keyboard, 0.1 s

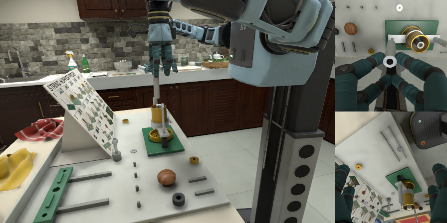R -31 128 975, -8 97 -25, 95 0 -31, 112, tips 18 -66 131, 19 66 131, -19 66 131, -19 -66 131. L -24 85 600, 0 100 0, -21 0 98, 12, tips 19 12 131, 19 -16 131, -19 -4 130, -19 7 130. Base. Camera 377, -1 34 94, 100 4 0

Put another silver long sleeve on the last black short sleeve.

L> d3 f4 w1 x12
